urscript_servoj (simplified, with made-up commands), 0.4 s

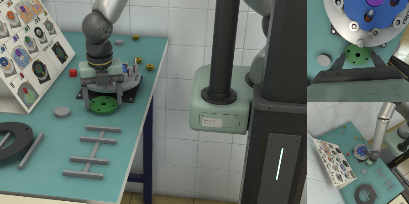R joints -66 45 39 114 -51 42 119, -2 463 23, 9 0 -100, 35 -94 3, 78. Torso joints 532. Camera -1028 182 614, 86 12 -49, 14 -99 1
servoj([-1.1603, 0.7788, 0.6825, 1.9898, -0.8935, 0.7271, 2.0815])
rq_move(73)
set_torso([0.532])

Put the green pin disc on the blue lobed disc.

servoj([-1.1740, 0.7602, 0.7016, 1.9843, -0.8660, 0.7500, 2.0829])
rq_move(96)
